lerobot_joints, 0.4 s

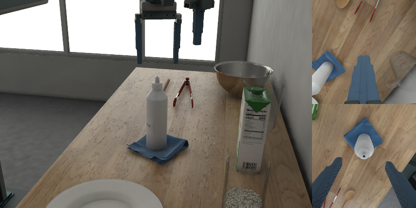R joints 13 164 164 0 -90 -123, 760 -340 257, 0 0 -100, -94 -34 0, 80. L joints -20 217 220 0 -90 -35, 840 -118 257, 0 0 -100, 82 57 0, 0. Torso joints 917. Camera 916 -1172 488, -17 91 -39, 98 19 1
{"right_j1.pos": 13.4, "right_j2.pos": 163.6, "right_j3.pos": 163.6, "right_j4.pos": -0.2, "right_j5.pos": -89.7, "right_j6.pos": -123.1, "right_grip.pos": 100, "left_j1.pos": -20.0, "left_j2.pos": 217.3, "left_j3.pos": 220.3, "left_j4.pos": 0.0, "left_j5.pos": -89.7, "left_j6.pos": -35.1, "left_grip.pos": 0, "t1.pos": 916.9}

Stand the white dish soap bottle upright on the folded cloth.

{"right_j1.pos": 13.4, "right_j2.pos": 163.8, "right_j3.pos": 163.8, "right_j4.pos": -0.2, "right_j5.pos": -89.7, "right_j6.pos": -123.1, "right_grip.pos": 100, "left_j1.pos": -20.0, "left_j2.pos": 217.5, "left_j3.pos": 220.4, "left_j4.pos": 0.0, "left_j5.pos": -89.8, "left_j6.pos": -35.1, "left_grip.pos": 0, "t1.pos": 924.2}
